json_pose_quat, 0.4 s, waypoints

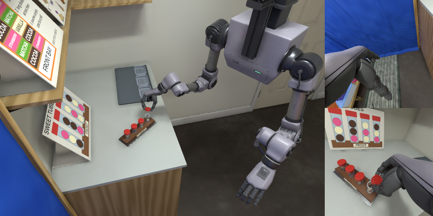R 422 -357 112, 38 14 -91, 38 -93 1, 26, tips 15 26 124, 22 67 126, 5 67 125, -12 42 56, -28 40 51. L 457 313 154, 0 0 -100, -100 0 0, 96, tips 15 12 123, 26 -105 124, 5 -106 125, -16 -106 122, -40 -102 103. Base. Camera 1023 394 1040, -50 -52 -70, -72 69 0
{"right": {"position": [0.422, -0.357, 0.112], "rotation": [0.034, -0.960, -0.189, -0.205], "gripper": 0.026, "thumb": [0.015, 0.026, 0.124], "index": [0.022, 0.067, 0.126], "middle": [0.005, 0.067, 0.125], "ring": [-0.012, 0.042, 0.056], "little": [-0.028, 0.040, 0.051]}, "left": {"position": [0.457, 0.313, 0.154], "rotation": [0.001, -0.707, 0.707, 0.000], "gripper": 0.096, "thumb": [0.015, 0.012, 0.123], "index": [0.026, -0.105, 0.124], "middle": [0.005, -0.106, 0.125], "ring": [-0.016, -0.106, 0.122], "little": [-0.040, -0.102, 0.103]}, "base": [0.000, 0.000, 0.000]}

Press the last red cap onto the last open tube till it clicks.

{"right": {"position": [0.423, -0.354, 0.108], "rotation": [0.036, -0.960, -0.188, -0.206], "gripper": 0.011, "thumb": [0.017, 0.050, 0.116], "index": [0.021, 0.052, 0.122], "middle": [0.005, 0.057, 0.121], "ring": [-0.012, 0.043, 0.056], "little": [-0.028, 0.041, 0.051]}, "left": {"rotation": [0.000, -0.707, 0.707, 0.000]}}
